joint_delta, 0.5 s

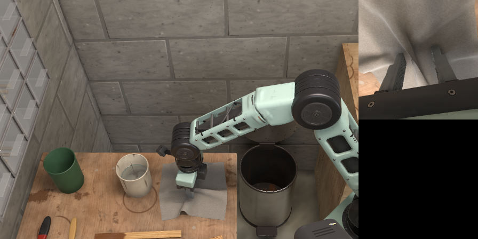R joints -20 26 21 101 -11 55 12, 618 166 893, 0 0 -100, 55 -84 0, 41. Torso joints 531. Camera 30 560 2069, 53 -35 -77, -65 -76 -10

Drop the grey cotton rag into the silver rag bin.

R501500500503500497499478
